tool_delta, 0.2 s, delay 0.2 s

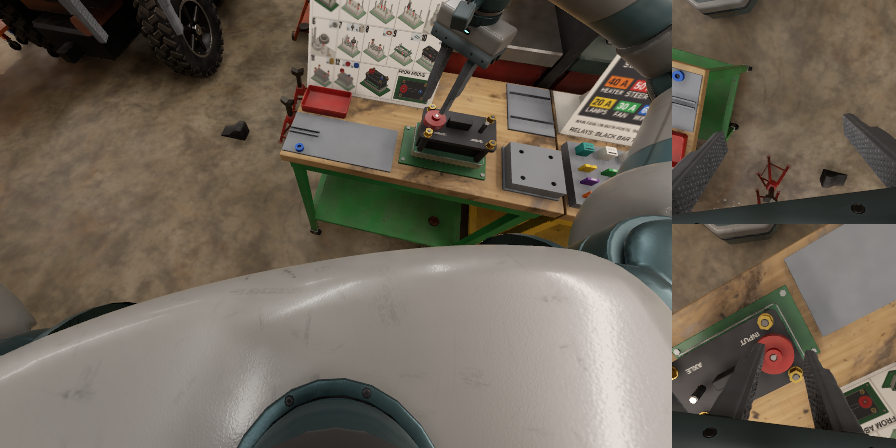R 239 391 462, -1 100 0, -63 -1 77, 43. L -369 259 490, 0 100 0, -98 0 -18, 128. Head -10 69. Camera 554, 0 93 36, 100 0 0

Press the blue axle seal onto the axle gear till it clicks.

R572549503500500500497 L499501501500500500500
